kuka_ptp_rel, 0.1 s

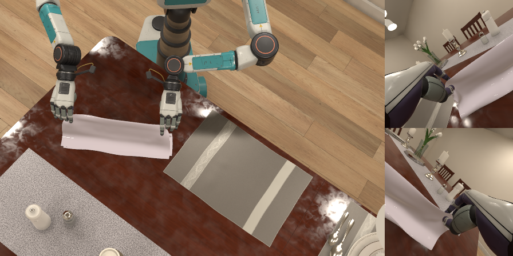R joints -25 65 27 118 33 -42 42, 492 -478 104, 39 -8 -92, 90 -19 39, 0, tips 17 44 120, 21 60 122, 4 51 124, -13 51 120, -28 60 108. L joints 86 8 -99 101 17 -79 93, 561 -151 103, 38 -8 -92, -90 19 -39, 0, tips 19 -52 119, 21 -82 124, 4 -48 123, -12 -62 120, -27 -63 108. Torso joints 320. Camera 1191 -332 1557, -38 18 -91, 17 98 12

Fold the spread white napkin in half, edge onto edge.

R: PTP_REL {A1 -1.12, A2 -2.94, A3 0.37, A4 0.94, A5 -2.66, A6 1.47, A7 -0.62}
L: PTP_REL {A1 -1.04, A2 0.15, A3 -1.29, A4 1.24, A5 -3.04, A6 -1.12, A7 1.68}
